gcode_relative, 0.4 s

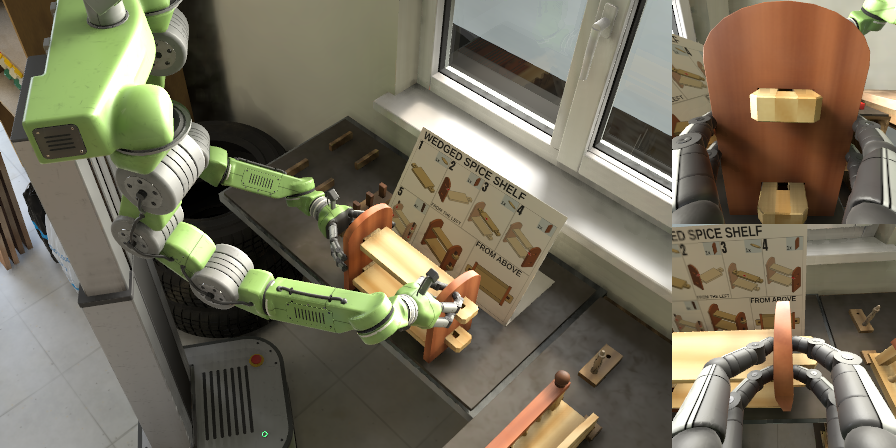R 580 -281 1017, 70 45 -56, 53 -85 -2, 11, tips 18 -14 145, 18 13 145, -18 14 145, -18 -14 145. L 468 -34 928, 53 -85 2, -85 -53 0, 126, tips 18 76 144, 18 -75 145, -18 -75 145, -18 76 144. Base. Camera 245 -1096 2201, 9 67 -74, 98 -17 -3

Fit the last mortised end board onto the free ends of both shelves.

T1 G91 G1 X-1.1 Y1.4 Z-0.9 A-0.4 B-0.3 C-0.3 S0.0
T2 G91 G1 X2.5 Y-4.5 Z-0.8 A-0.5 B0.0 C-0.1 S120.0
